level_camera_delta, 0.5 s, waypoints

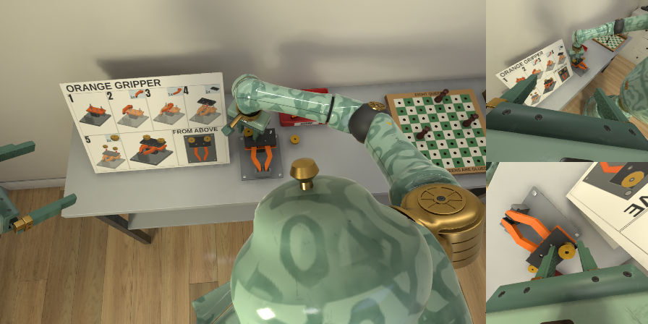R 11 910 468, -1 100 0, -88 -1 48, 38. L -329 527 194, 55 57 60, 67 13 -73, 110. Base. Camera 993, -1 93 38, 100 1 0

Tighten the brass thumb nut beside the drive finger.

R500500500500426500500 L500500500 B500500500
